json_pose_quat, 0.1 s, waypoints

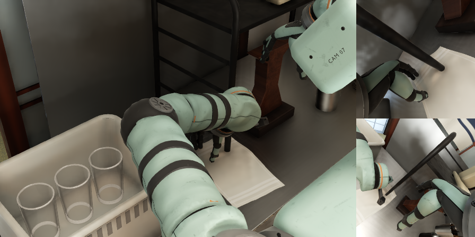R 388 -261 1111, 0 0 -100, 100 0 0, 81, tips 13 -10 103, 18 89 104, 3 90 105. L 497 -151 877, 2 12 -99, -99 17 0, 42, tips 13 -12 104, 18 -66 105, 4 -66 105. Camera -101 474 1604, 60 -54 -59, -67 -74 -1
{"right": {"position": [0.388, -0.261, 1.111], "rotation": [0.001, -0.707, -0.707, 0.000], "gripper": 0.081, "thumb": [0.013, -0.010, 0.103], "index": [0.018, 0.089, 0.104], "middle": [0.003, 0.090, 0.105]}, "left": {"position": [0.497, -0.151, 0.877], "rotation": [0.048, -0.643, 0.763, 0.039], "gripper": 0.042, "thumb": [0.013, -0.012, 0.104], "index": [0.018, -0.066, 0.105], "middle": [0.004, -0.066, 0.105]}}

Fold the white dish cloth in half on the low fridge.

{"right": {"position": [0.388, -0.260, 1.111], "rotation": [0.000, -0.707, -0.707, 0.000]}, "left": {"position": [0.496, -0.150, 0.871], "rotation": [0.047, -0.646, 0.761, 0.038], "thumb": [0.012, -0.012, 0.104], "index": [0.018, -0.067, 0.105], "middle": [0.004, -0.067, 0.105]}}
